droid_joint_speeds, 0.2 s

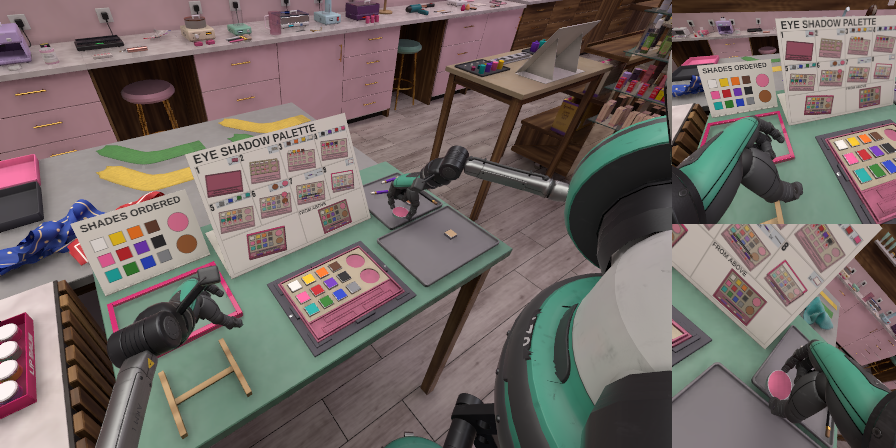R joints -23 54 18 106 42 -55 23, 409 -483 53, 1 0 -100, 96 -26 1, 26, tips 15 18 124, 15 74 125, 6 44 67, -10 41 59, -21 41 54. L joints 65 40 -81 84 -90 34 -156, 539 31 107, -20 -53 -82, -94 35 0, 45, tips 15 -6 124, 15 -87 126, 6 -44 74, -10 -40 66, -22 -39 59. Torso joints 382. Base. Camera 171 262 658, 39 -65 -66, -85 -53 3

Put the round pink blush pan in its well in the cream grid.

[-0.34, -0.05, 0.13, 0.38, 0.10, 0.05, -0.22, 0.88, 0.000, 0.000, 0.000, 0.000, 0.000, 0.000, 0.000, 0.000, 0.000, 0.000, 0.000, 0.000, 0.000, 0.000, 0.000, 0.00, -0.02, 0.00, -0.03, 0.02, 0.01, -0.02, 0.54, 0.000, 0.000, 0.000, 0.000, 0.000, 0.000, 0.000, 0.000, 0.000, 0.000, 0.000, 0.000, 0.000, 0.000, 0.000, 0.000, 0.000, 0.000, 0.00]
